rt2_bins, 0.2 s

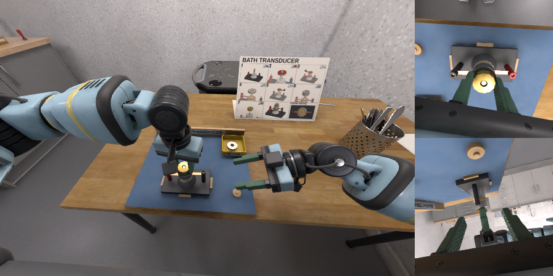R 421 -71 126, 0 91 -42, -100 0 0, 66. L 440 88 111, 0 0 -100, 18 98 0, 37. Base. Camera 221 5 474, 69 4 -72, 6 -100 0

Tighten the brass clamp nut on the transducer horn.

0 128 128 128 128 128 128 102 128 128 128 128 128 128 184 128 128 128
